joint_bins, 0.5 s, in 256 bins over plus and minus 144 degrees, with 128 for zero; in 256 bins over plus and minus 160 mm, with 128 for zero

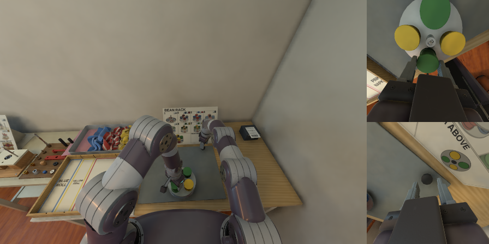R joints -2 73 10 45 0 51 -50, 610 -172 66, 0 0 -100, 79 -62 0, 48. L joints -32 24 33 114 0 8 -11, 312 32 122, 0 0 -100, -69 -73 0, 55. Torso joints 803. Base. Camera 29 -3 864, 72 -2 -69, -3 -100 0

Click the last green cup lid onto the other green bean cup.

128 128 128 128 128 128 128 129 128 128 128 128 128 128 128 121 128 128 128 128
